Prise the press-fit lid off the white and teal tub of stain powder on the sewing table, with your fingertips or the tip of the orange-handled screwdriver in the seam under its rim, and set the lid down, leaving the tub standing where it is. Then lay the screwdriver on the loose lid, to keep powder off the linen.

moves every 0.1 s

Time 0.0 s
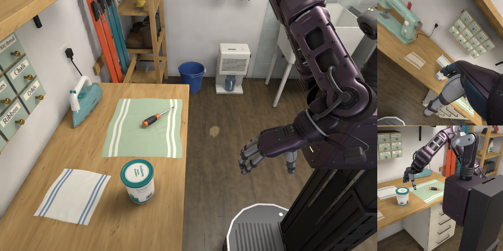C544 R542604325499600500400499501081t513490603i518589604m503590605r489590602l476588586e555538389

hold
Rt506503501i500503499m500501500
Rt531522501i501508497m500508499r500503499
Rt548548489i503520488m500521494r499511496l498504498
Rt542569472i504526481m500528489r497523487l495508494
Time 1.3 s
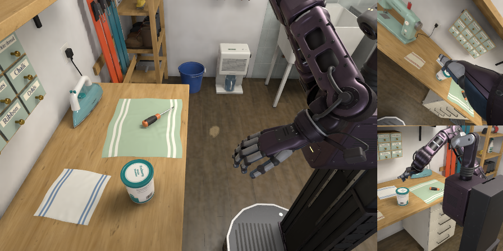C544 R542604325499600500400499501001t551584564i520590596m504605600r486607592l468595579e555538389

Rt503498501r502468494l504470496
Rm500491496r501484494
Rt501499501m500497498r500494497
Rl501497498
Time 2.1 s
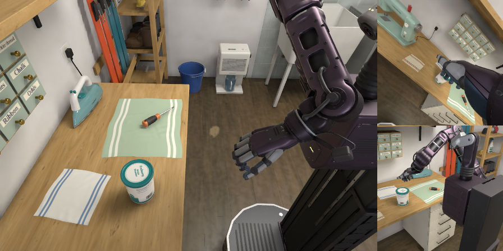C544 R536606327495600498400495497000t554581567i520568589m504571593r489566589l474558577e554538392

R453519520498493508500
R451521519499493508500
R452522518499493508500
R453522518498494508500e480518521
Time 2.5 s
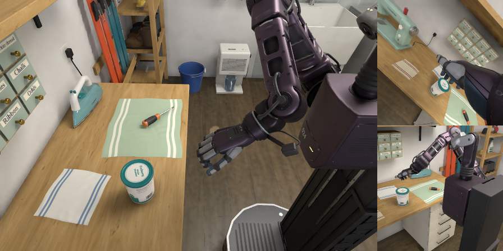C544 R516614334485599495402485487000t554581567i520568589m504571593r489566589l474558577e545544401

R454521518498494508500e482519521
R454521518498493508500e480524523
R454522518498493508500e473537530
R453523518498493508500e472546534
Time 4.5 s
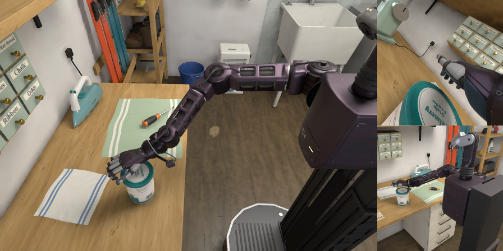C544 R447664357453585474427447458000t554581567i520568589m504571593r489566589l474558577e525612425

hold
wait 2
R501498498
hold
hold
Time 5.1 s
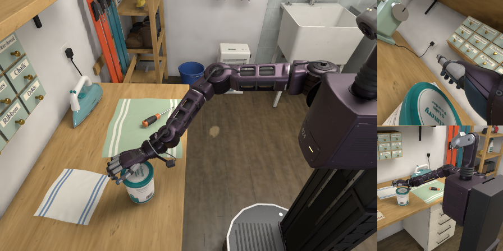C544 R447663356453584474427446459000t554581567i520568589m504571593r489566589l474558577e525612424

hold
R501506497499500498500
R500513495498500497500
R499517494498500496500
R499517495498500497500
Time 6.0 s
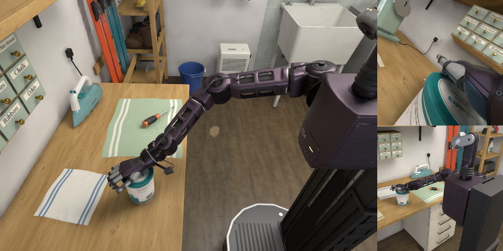C544 R447673354460586470423450461000t554581567i520568589m504571593r489566589l474558577e525619420

R506499502
R507499502500500501500
R504501500499500503500
R502502498498500505500e504513502
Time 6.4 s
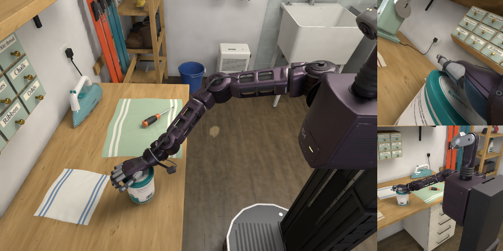C544 R449674355459586469423449461000t554581567i520568589m504571593r489566589l473558577e526621423

R500502498497501506500
R499501500497501506500
R499502500
hold
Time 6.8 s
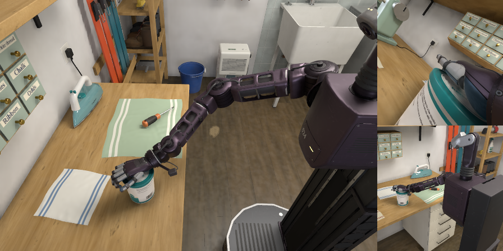C544 R448674355453582466426443464000t554581567i520568589m504571593r489566589l473558577e528626423

Rl500499499
hold
Rl500499499
Ri499489494m500488494r501488493l500499500
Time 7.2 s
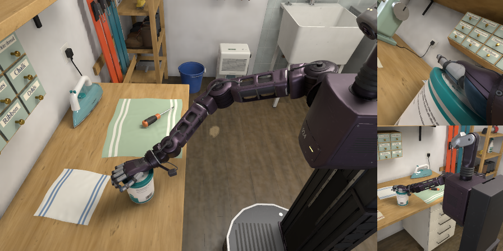C544 R448674355453582466426443464000t554581567i520567588m504570593r489565589l473558576e528626423

hold
Ri499490493m500488493r501489493
Ri500492492m500490492r500496497
Ri500500501m500491491r500500501
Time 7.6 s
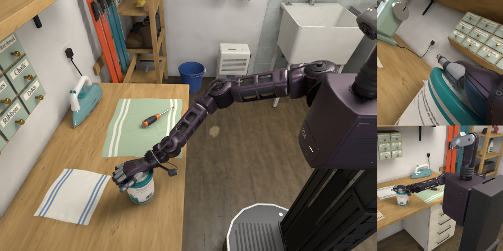C544 R448674355453582466426443464000t554581567i519556581m504556584r489556583l473558577e528626423

R501500499499500501500i500498499m500498498r500498498l500496496
Rt499500500i500498498m501498498r500497498l501495496
Rt498501500i500497497m501497497
Rt497502499i500496497r500496497
Rt496502499i500496496m500496496l501496497
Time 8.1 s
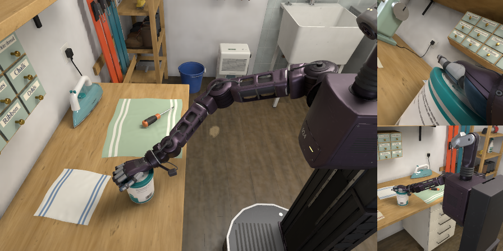C544 R448674355454582466426443464000t552582567i519555581m504556584r489556583l474556575e528626423

R500499499r501495497
R500497498t497501499i500496496
R500496498t497501499
R501495498
R502495499t498501500l500498499
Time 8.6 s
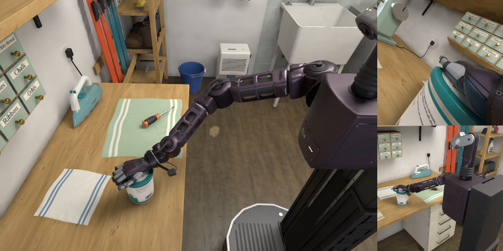C544 R448674355453581466426443464000t547584565i519554580m504555583r490555582l474554573e528627423

hold
R502497499
R501500499
R501501499
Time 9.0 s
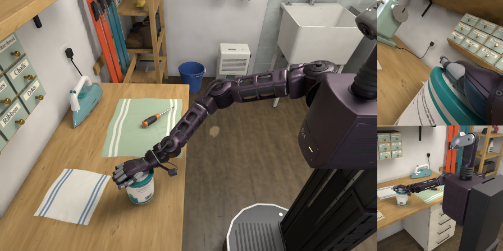C544 R448674355452581465427442465000t546584566i519554580m504555583r490555582l474554574e529627424

R501503499
hold
hold
R501502500
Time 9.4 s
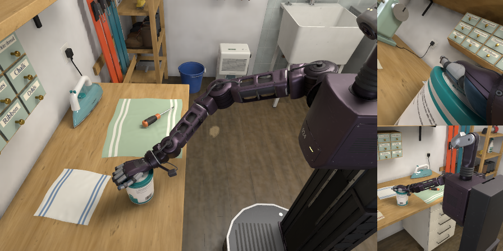C544 R448674354453581466427442464000t546584566i519554580m504555583r490555582l474553573e528627423

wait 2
Ri499497498r500497497
Rt502499500i500500501m500500501r500499500l500499500
Rt506497501i500505503m500506506r499506504l500502502
Rt508496501i500509507m500510509r499507506l500503502
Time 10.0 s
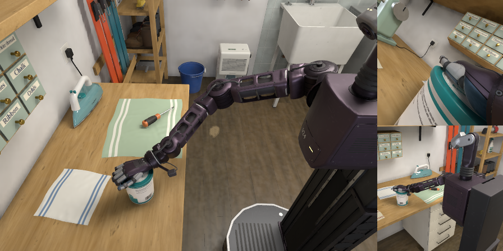C544 R448674354453581466426443464000t548583566i519556582m504557585r490556584l474554574e528627423

Rt506497501i500511506m500512507r499508505l500503502
Rt504498501i500509504m500510504r500507503l499503502
R501501500500501501500r500504501
R500501503501504501500l500501500
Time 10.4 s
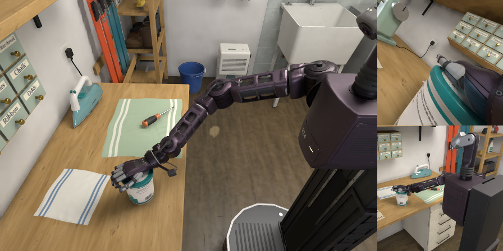C544 R448674355453582466426443464000t554580567i519567588m504570593r489565589l473558577e528627423

R498501506502508502500t501500500
R496501508502511502500t500501500
R496500508502511503500
R497494505501507509500t499500500
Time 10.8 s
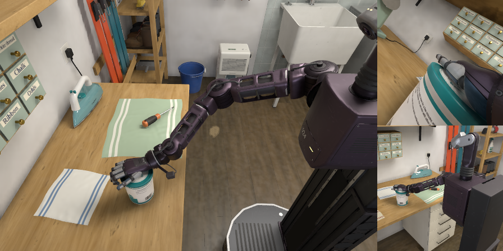C544 R446674357448582474424442471000t555580567i519568588m504571593r489566589l474558577e528626422

R499489500500502514500
R503491495499496511500
R505496491500492505500
R506499489500489501500
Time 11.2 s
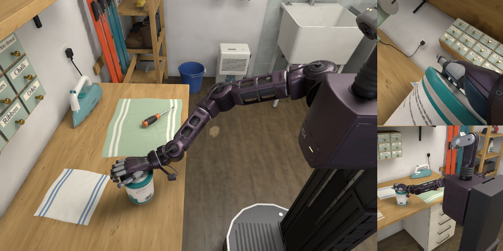C544 R446671357438574473432433470000t554580567i519568588m504571593r489566589l474558577e530630423

R505501489500489500500
R504502493501493499500l500499500
R503502496501497498500
hold
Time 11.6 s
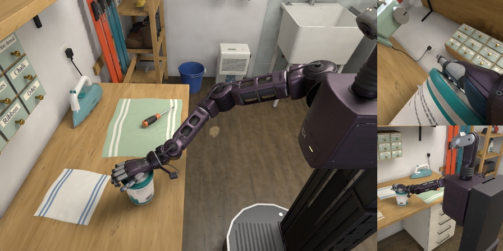C544 R447672354442575468435434463000t554580567i519568588m504571593r489566589l473559577e530631423

hold
hold
Ri500489494m500488494r501489493
hold
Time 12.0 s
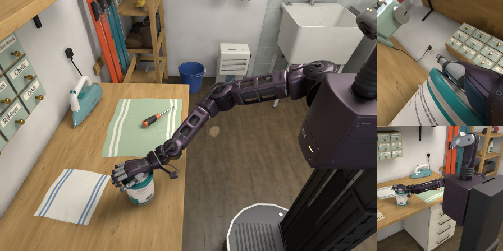C544 R447672354443576467434435463000t554580567i519565587m504567592r489563587l473558577e530630423

Ri500489494m500488493r500489493
Ri500498499m500496497r500497499l500496497
Ri499498498m500498498r500497498
Rt499501500i499497498m500497498l501496497
Rt497502499
Rt496502499
R502498499
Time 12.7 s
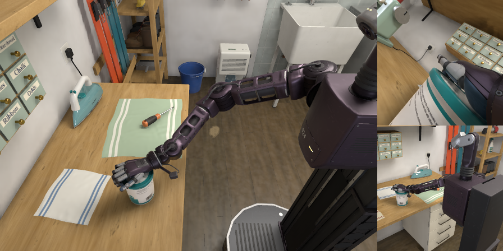C544 R447672354443576467434435463000t552582566i519560584m504560588r489559585l473558575e530630423

R501494499t497501500e497492501
R501489499t496501499e496487503
R500483499e495485504
R500481499t497501499e496484505
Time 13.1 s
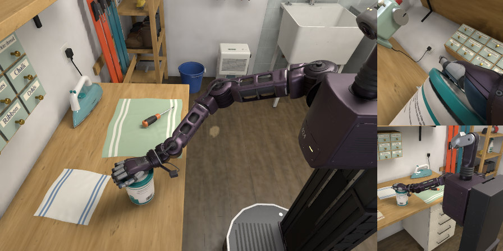C544 R447669354443575467434434463000t547583566i519560584m504560588r489559585l473558575e529626424

R500477498e495481505
R501480498e496484504
Re498491502
hold
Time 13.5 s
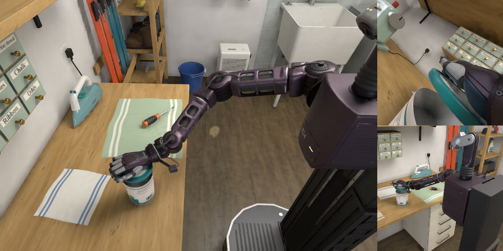C544 R447662354443575467434434463000t546584565i519560584m504560588r489559585l473557575e527621426

hold
R501499499
R502498497
R508497488501500500500
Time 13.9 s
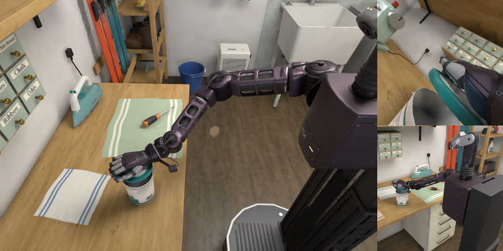C544 R447662354443575467434434463000t546584565i519560584m504560588r489559585l473557575e527620426

R515497477
R522497465
R526497458
R528497454500500499500
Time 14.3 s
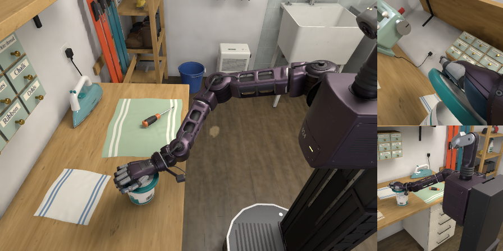C544 R455661342443576468434435463000t546584565i519560584m504560588r489559585l473557575e526620421

R528500453e495502471
R525511457e498509469
R521524464e502518470
R514539477e508528475
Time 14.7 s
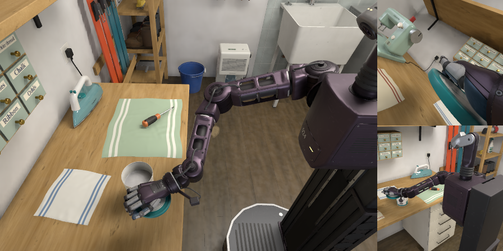C544 R465665326444576468433435463000t546584565i519560584m504560588r489559585l473557575e525623409

R508547489e512533481
R504552496e515535482
R502552498501500500500i500499499m500499499r500499499e516533481
R501547497i500499499m500499499e517529479
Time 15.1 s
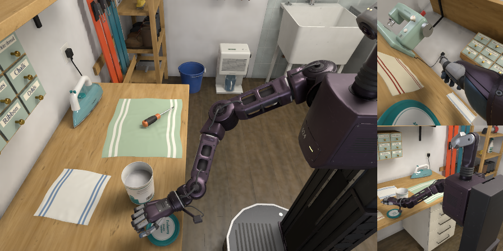C544 R467684323444576468433435463000t546584565i519556582m504557586r489556583l474554573e531636401

R501539497i500499499m500499499r500499499l500499500e517526481
R501527498i500499499m500499499r500499499e516522486
R501520500i500499499m500499499e514518489
R501514500i500499499m500499499r500499499e512513491
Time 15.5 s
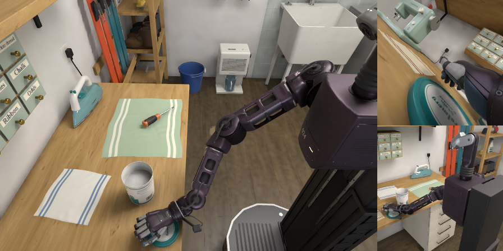C544 R467697322444577469433436462000t546584565i519555580m504556584r489555581l474553573e537645395

R501512500i500499499m500499499e509510492
R501509499i500499499m500499499r500499499l500499500e508508492
R501508499i500499499m500499499e507506493
R501505499
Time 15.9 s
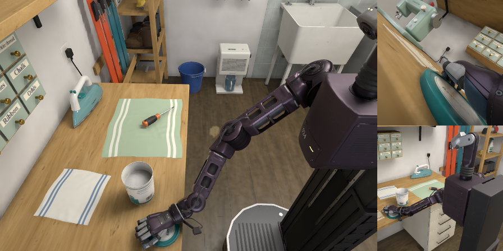C544 R467701322444577469433436462000t546584565i519554579m504555583r489554580l474552573e540648392

Ri500498498m500498498r500498498l500498498
hold
R501503500i500498498m500498498r500498498l500498498
Ri500498498m500498498r500498498l500498498
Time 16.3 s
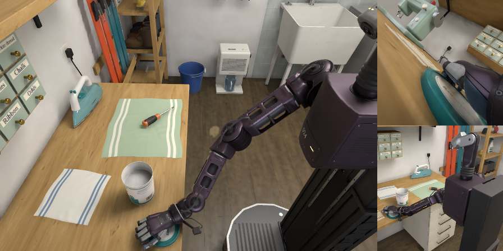C544 R467701322446578470432438461000t546584565i519553578m504554581r489552578l474550571e540648392

Ri500499500m500499500r500499500l500499500
Rt504499501i500504505m500505504r500505505l500503503
Rt505498501i500508507m500512510r500508507l500506504
Rt506498501i501512509m500512510r500512509l499507505
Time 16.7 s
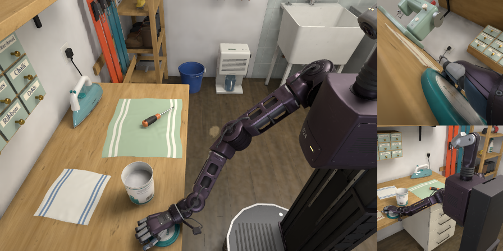C544 R467701322445578469433437461000t549583566i519557582m504558584r489555582l474552573e540649392

Rt505498501i501512506m500511508r500510508l499505503
Ri501507503m500510505r499510505
Rm500509505r499508503
Rm499508504r499505501
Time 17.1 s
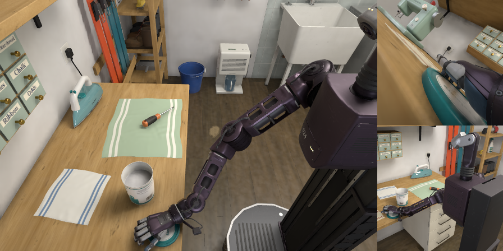C544 R467702322445578469433437461000t554581567i520568588m504572593r489568590l473557576e540649392

Rm500500501r500499499
Rm500497499r500496499
R501500500m500496498
R500497500m500496499
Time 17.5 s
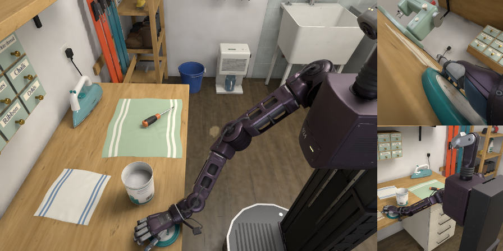C544 R467702322445578469432437461000t554581567i520568588m504573594r488567589l473557576e540649392

R500491499r501499499
R499483498m500499500
R499471497e494495516
R499459499
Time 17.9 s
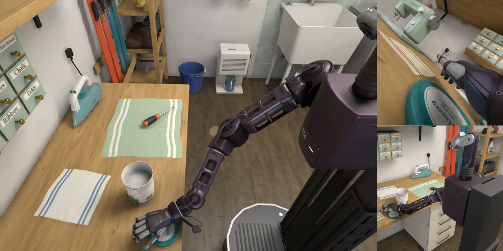C544 R466694321444577469433436462000t554581567i520568588m504570593r489566588l473557576e539647395

R501460500
R502478501
hold
hold
hold
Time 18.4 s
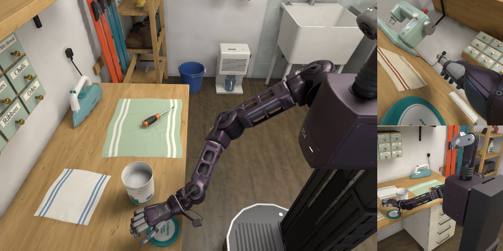C544 R466686322444577469433436462000t554581567i520568588m504570593r489566588l473557576e536644401

R502486500500504498500
R504472501500509495500
R505458506500511493500e486478511
R507453511500511493500e485475515
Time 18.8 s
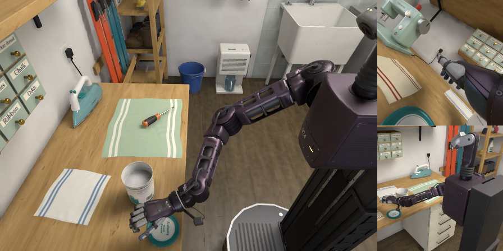C544 R467679322445579473428439468000t554581567i520568588m504570593r489566588l473557576e533640403

R506451521500511493500e486474521
R504453530500512493500e489475525
R502459540501512493500e493477530
R501467546501511494500e497481533
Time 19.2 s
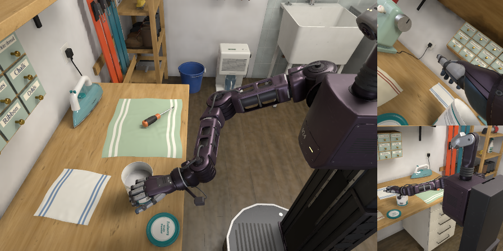C544 R469660332449584481418446480000t554581567i520568588m504570593r489566588l473557576e528630413

R500475551500511494500e500483536
R499482554500512493500
R499487555500512493500
R499491554501512493500
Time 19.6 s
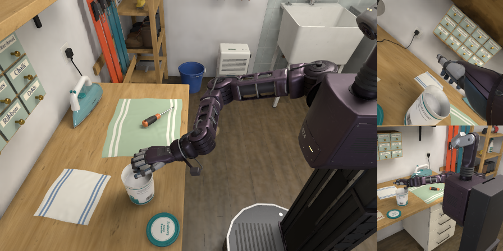C544 R468651355455589489411455494000t554581567i520568588m504570593r489566588l473557576e529625427

R497493556501512494500e510489534
R495494557501512494500e511487534
R494497556500511493500e512489531
R493500555500512493500e513492528
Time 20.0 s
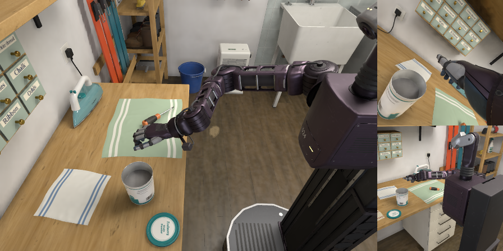C544 R466649378462593496408463508000t554581567i520568588m504570593r489566588l473557576e533621440

R493502554500512493500e513493525
R492503554500512494500e513493523
R493505554501511494500
R494507555501511493500
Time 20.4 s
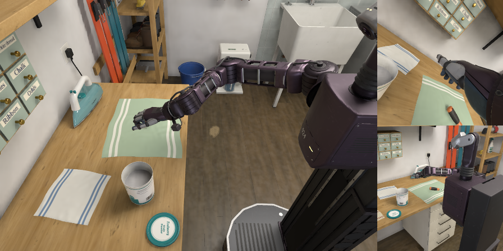C544 R463650398470595501407470522000t554581567i520568588m504570593r489566588l473557576e538618450

R494509555500511493500
R492511554500512494500
R492512554501512494500
R493512553501511494500e506496508
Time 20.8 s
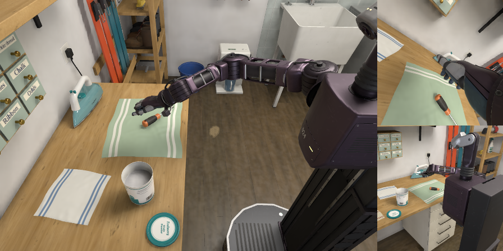C544 R460654420479598505409479536000t554581567i520568588m504570593r489566588l473557576e542618455

R493514554500511493500e504495506
R493517553500511494500
R492522551500512494500
R492527548501511494500
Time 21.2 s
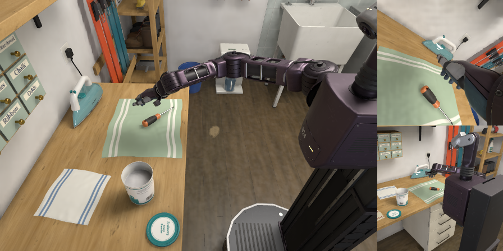C544 R456662444491599508415488551000t554581567i520568588m504570593r489566588l473557576e543617456

R494528538501507496500
R496529528
R498527516
R499522509
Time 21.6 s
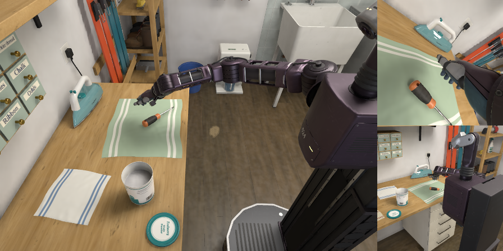C544 R453674457496600509418491556000t554581567i520568588m504570593r489566588l473557576e541621453

R500513503
hold
hold
hold
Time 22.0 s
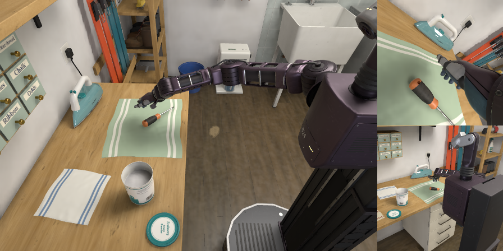C544 R453677458495599509418491556000t554581567i520568588m504570593r489566588l473557576e541623452

Rt502498501i499500502
Rt510481512i499505509m500503502r500501502l500501501
Rt505455528i499513515m500508507r500507507l501505506
Rt481432535i499518512m500513510r500515512l502515511
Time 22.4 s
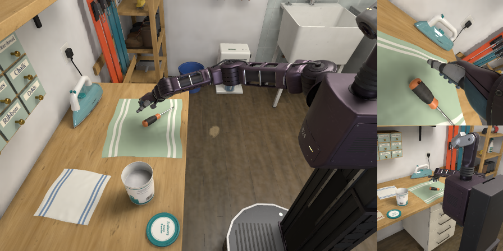C544 R453677458495599509418491556013t563552587i519579602m504576599r489571594l474561581e541623452

Rt455432525i499512506m499512508r500517510l502527507
Ri499504502r500514506l502523502
Rt475473499i499501501m500506502l502514498
Ri500502500m500504501r500504500l501503499
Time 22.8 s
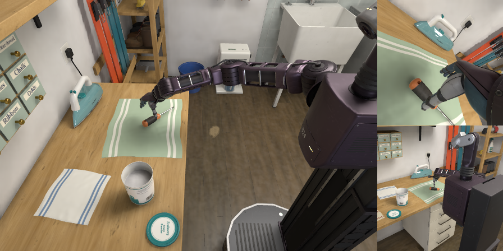C544 R453677458495599509418491556079t520496605i518588605m503587605r489588602l476588586e541623452

Rt493494498r500502500l501500500
hold
R501506499t496511501i500488501m500488500r500488500l501492504
R502520500t499509501i500486501r500488500
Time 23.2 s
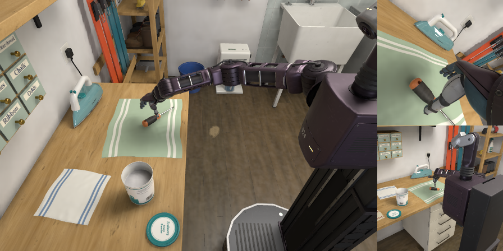C544 R453678458495599509418491556081t513492604i518586605m503587605r489586603l476586587e541623452

R502530501t500507501i500494501m500489500r500490500
R501530501t500505500i500497500r500496500l500496502
R501524499m500500499
R501516499t500513501i500492500m500498500
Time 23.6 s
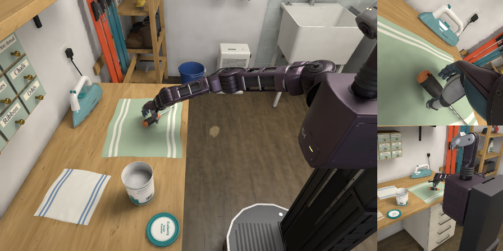C544 R453690459495599509418491556062t513502605i518576606m503576605r489576602l477578590e540628447

R501509499t500504500i500499500
Rt500512500i500495500m500495500
Rt500495499i500503499m500501500
Rm500502500
